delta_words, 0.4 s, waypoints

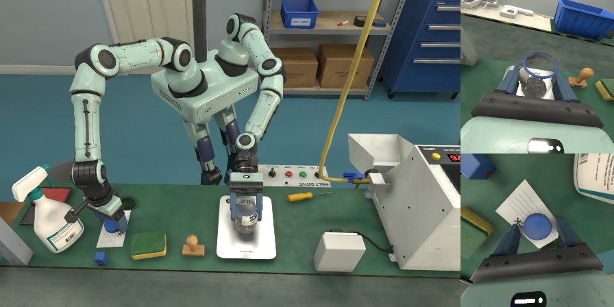R -359 777 509, 0 100 0, -90 0 44, 73. L 44 701 482, -3 35 -94, -100 0 3, 63. Camera 796, 0 69 72, 100 0 0

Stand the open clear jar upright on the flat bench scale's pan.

R right 6 up 50 away 8 tipnear 13 tipleft 6 L down 8 away 1 close 11
